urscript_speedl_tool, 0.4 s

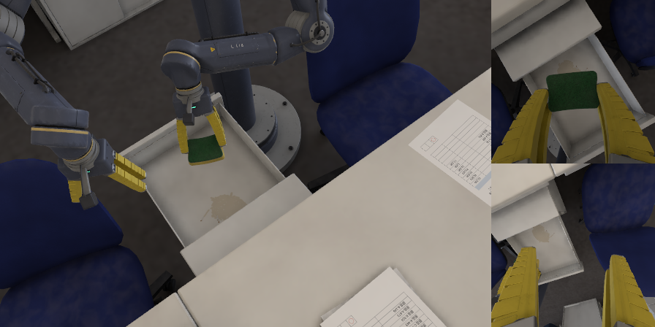R -375 836 425, 0 100 0, -99 0 -13, 110. L -213 999 626, 7 91 -42, -99 0 -17, 78. Camera 1751, -9 87 49, 99 10 0

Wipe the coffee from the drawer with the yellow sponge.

speedl(in_tool([0.000, 0.000, 0.000, 0.00, 0.00, 0.00]), a=5) # right
rq_move(0) # right
speedl(in_tool([-0.008, 0.050, 0.166, -0.05, 0.20, 0.10]), a=5) # left
rq_move(76) # left
